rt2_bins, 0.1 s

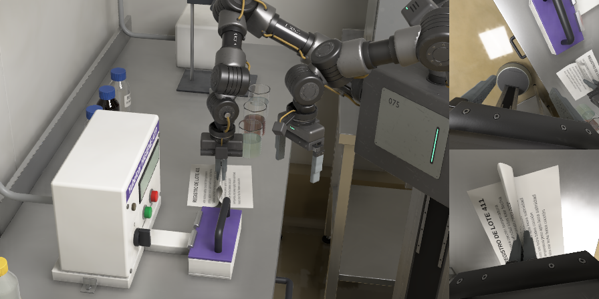R 448 -357 34, 0 0 -100, -78 62 0, 2. L 453 -62 219, 0 0 -100, 0 -100 0, 110. Camera 1494 998 1135, -53 -68 -51, -80 60 3

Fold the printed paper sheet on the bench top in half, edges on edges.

0 128 128 142 128 128 140 255 128 128 128 128 128 128 0
